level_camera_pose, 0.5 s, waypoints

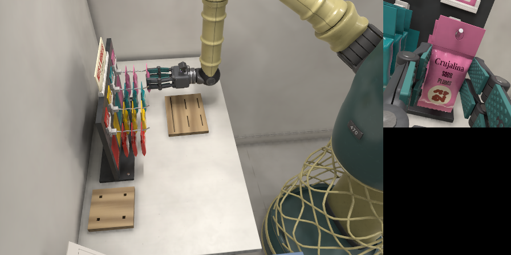R -155 793 950, -100 1 -10, -10 1 100, 46. Base. Camera 951, 0 75 66, 100 0 0
R461698487400501490490501600046 B500500500

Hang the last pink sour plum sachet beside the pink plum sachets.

R457700487400501490490501600045
